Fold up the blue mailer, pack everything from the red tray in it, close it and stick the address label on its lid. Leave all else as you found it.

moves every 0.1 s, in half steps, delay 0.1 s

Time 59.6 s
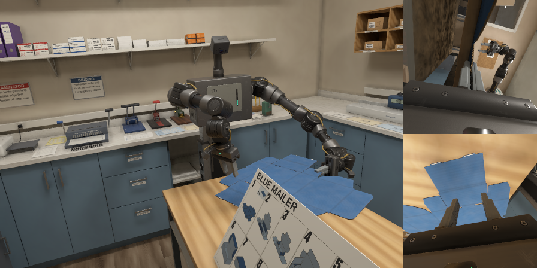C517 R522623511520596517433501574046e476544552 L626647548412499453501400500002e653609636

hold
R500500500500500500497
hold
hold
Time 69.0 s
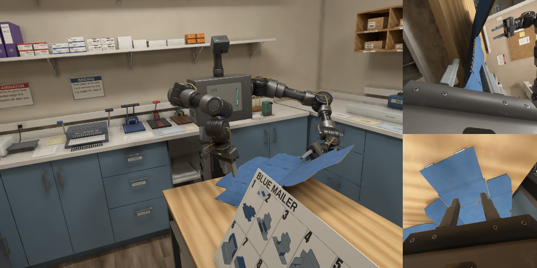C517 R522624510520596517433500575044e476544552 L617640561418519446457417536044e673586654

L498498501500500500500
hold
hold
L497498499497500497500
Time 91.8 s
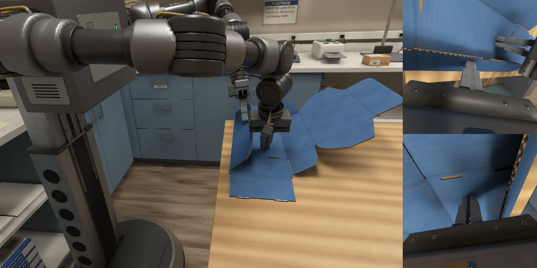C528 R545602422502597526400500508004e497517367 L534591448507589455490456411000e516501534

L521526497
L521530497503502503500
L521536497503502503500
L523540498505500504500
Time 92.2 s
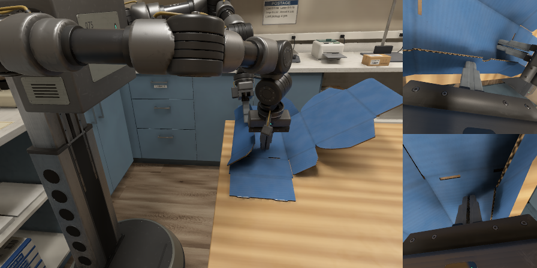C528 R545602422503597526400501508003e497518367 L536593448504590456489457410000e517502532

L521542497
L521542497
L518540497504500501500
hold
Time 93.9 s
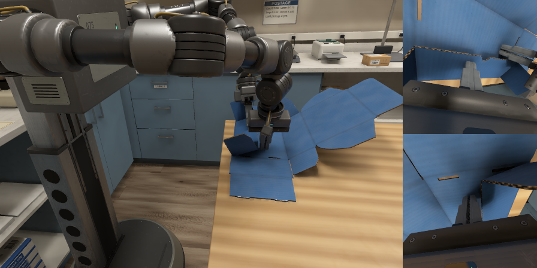C528 R545602422502597526400500507004e497517367 L537595448505590457489458410000e517504530

L472470502494496495500e491478526
L469474502492496493500
R506510500500500500540 L468480504492496493500
R506510500500500500540 L465484507494496492500
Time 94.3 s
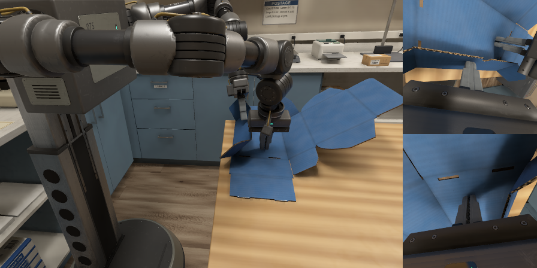C528 R545602422501597526400499507004e497518367 L532589449510588454490455411000e516500535

R506510500500500500540 L467490511495494490500
R504510501500500497540 L466494515495494490500
R506510500500500497540 L467498519497496492500
R504510498500500500535 L466504521498498496500
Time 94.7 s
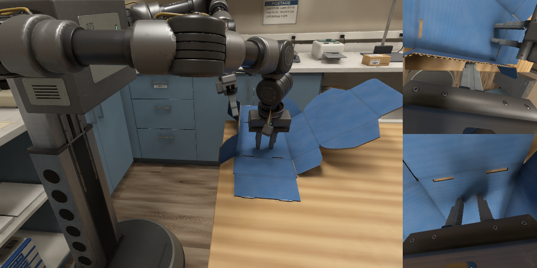C528 R545602422502597526400500507035e497518368 L525586451517586451490452413000e514500540

L466508524
L465512525e494502519
L466514524
L473514519
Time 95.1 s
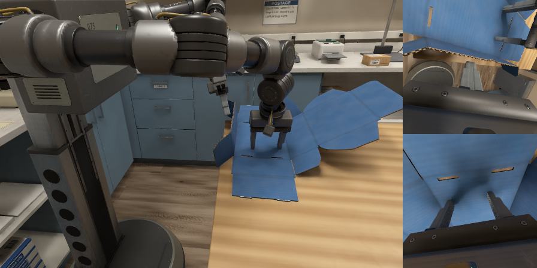C528 R546602422502597526400500507070e498517368 L518588455520585451490452413000e513501545

L480512514
hold
hold
L500500500
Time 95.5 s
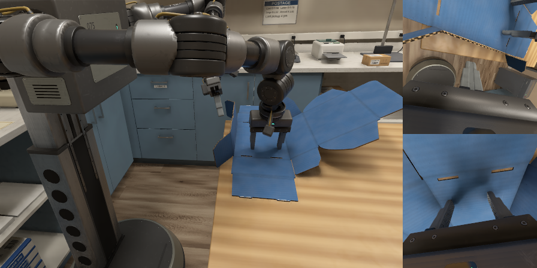C528 R546602422502597526400500507070e498517368 L514590458520585451490452413000e512502547

hold
hold
L503484503500500500514
L505464507500500500509
L505440512
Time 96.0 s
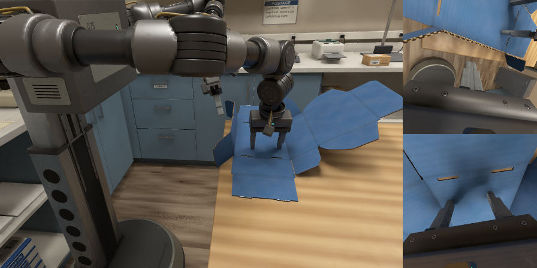C528 R546602422502597526400500507070e497517368 L514588459520585451490452413000e512501547

L507428519499500502516
R492508501 L519430527492502503500
R485508503 L531446538486504507518
R478508504 L543470548478508510500e445526600
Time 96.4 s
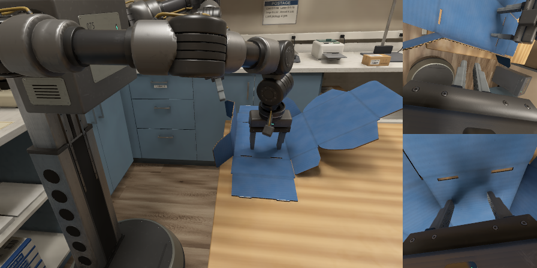C528 R545602422502596526400500507070e497517367 L516575463518583448490449415022e507493554

R471508506 L550484552471510512510
R468508507 L556494554465510512500
R468510507e496502480 L559494554465510512510
R468510507 L558496555465510512500e462544549
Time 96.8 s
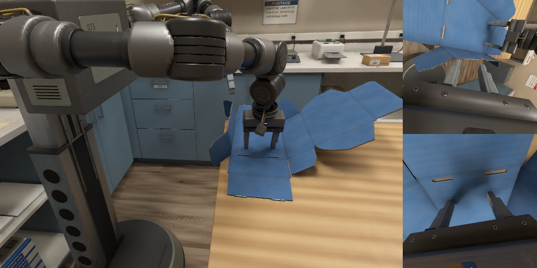C528 R540602423502597526400500507070e497518364 L526572473508573432490433427043e496500573

R468510507 L559494554465510512510
R466510505 L558496553465510512500
R469510505 L554500547467510511500
R468510507 L548504536469512499500
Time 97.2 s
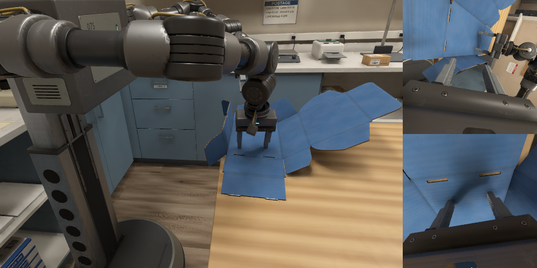C528 R535602424502597526400500507070e496517361 L537570483498556417491417445056e491508580

R468510507 L541508525471512488500
R468510507 L536512513473510479500
R466510505 L535514509472510478500
R472510505 L534516506472510478500
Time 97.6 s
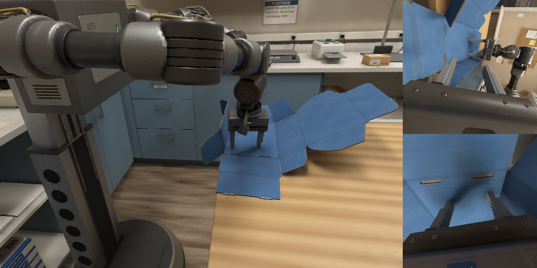C528 R530602424502597526400500507070e495518358 L545572488495539408480409462056e491516580

R479510503 L534516506472510478500
R487510502 L534518506473510476500
L534516506473510476500
L534516506472510478500
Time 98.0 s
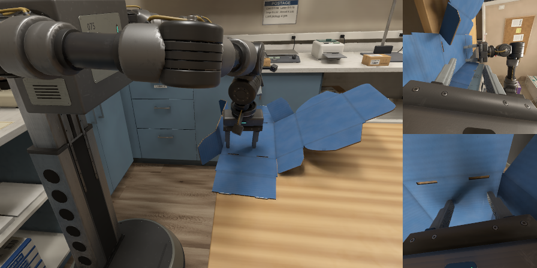C528 R527602425502597526400500507070e495518357 L552575490492523403464409482056e494526576

L534516506472510478500
L533520502472510478500
L532526496473508479500
L534542482481506486500
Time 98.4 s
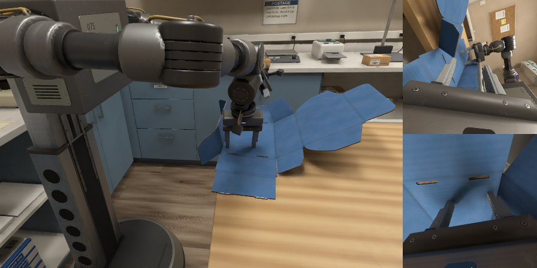C528 R527602425502597526400500507070e495518357 L558578491487506401450414502056e498540567

L538554472
L534552466
L528540471
L516522482
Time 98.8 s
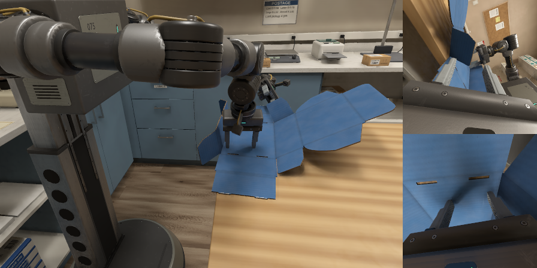C528 R527602425502597526400500507070e495518357 L565588486485500401446416508056e503554550

hold
hold
hold
hold
R497508500e500508500 Le498502511
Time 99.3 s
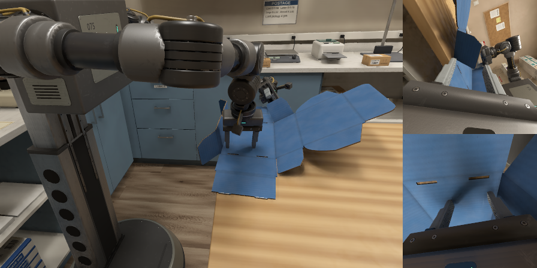C528 R527602425502597526400500507070e495518357 L566590485485500401446416508056e505556544

Re500510497 Le497506519
Re500514497 Le497508524
Re500516497 L502498501e498508527
Re500518497 Le498510530
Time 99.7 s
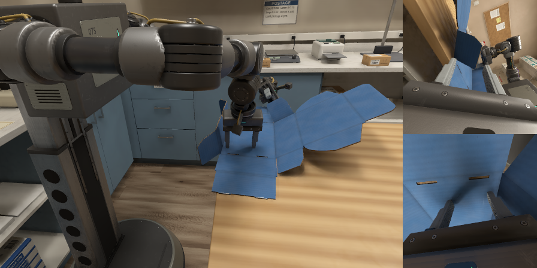C528 R527602425502597526400500507070e495519356 L566590485485500401446416508056e504557547

Re500518497 Le498514530
Re498520499 Le498514530
Re498520499 Le498514527
Re498520499 Le497516524
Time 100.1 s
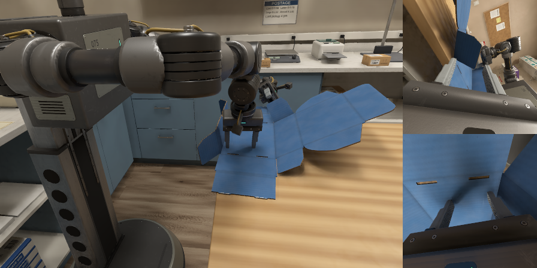C528 R527602425502597526400500507070e495522356 L566590485486500401446416508056e504559552

Re498520499 Le497516521
Re498520499 Le497516519
Re498518499 L500500500e498512514
R497510500e498516499 Le498512511
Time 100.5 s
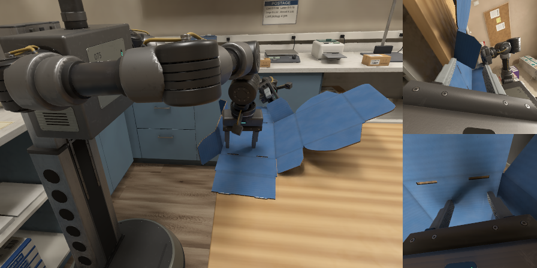C528 R527602425502597526400500507070e494525355 L566589485486500401446416508056e504562557

L500502500
hold
hold
hold
L501502498
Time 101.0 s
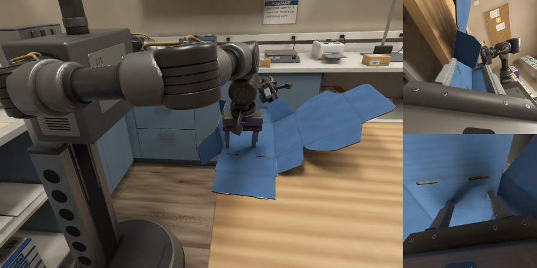C528 R527602425502597526400500507070e494526355 L566590485486500401446416508056e504564558

L510502495
L521502491500500500503
L534502485500502503500
L542504479500502503504
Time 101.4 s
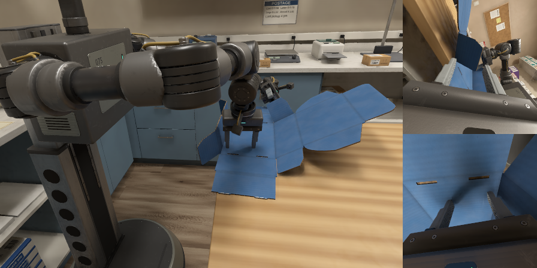C528 R527602425502597526400500507070e494526355 L569590484485500401446416508056e505564556

L540504469500502503500
L528504461
L514502454
L499502449500502500500
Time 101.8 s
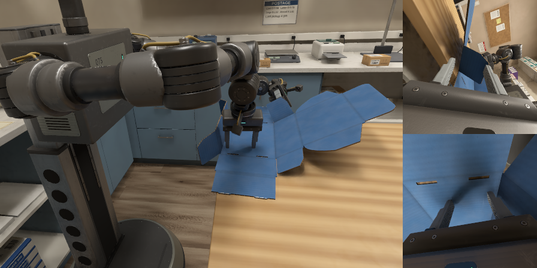C528 R527602425502596526400500507070e494526355 L575590478484500401448415509060e510567542

L491502447
L488500447
L486500448
L486500448500502500500
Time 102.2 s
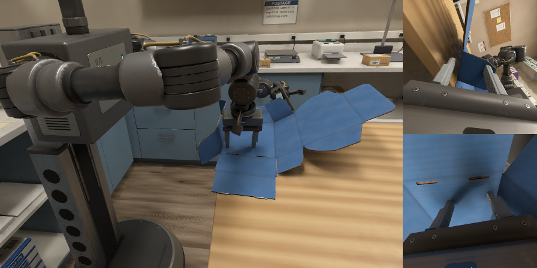C528 R527602425502597526400500507070e494526355 L574590468483500401448415509060e511567539

L488500447500504500500
L488498447
L490498457
L492500467502502501488
